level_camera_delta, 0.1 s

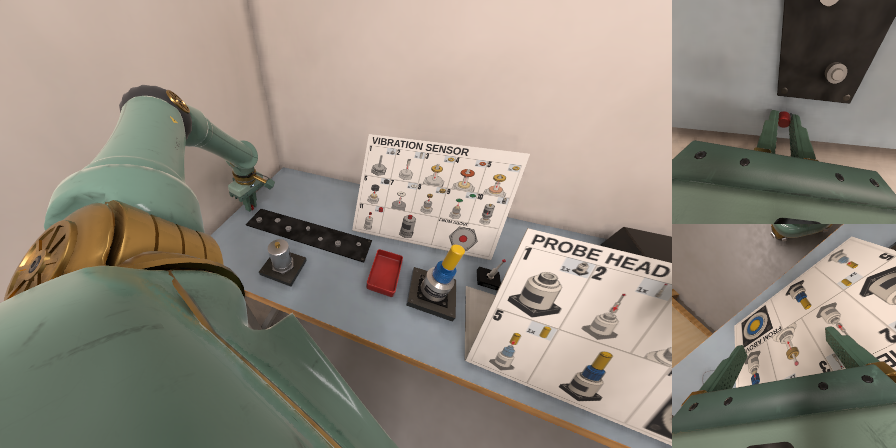R 516 295 80, 0 100 0, -71 0 71, 110. L -308 526 621, -15 99 8, -48 0 -88, 17. Base. Head 48 45. Camera 545, 0 71 71, 100 0 0

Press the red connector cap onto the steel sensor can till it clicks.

R500500500 L500500500500500500493 B500500500
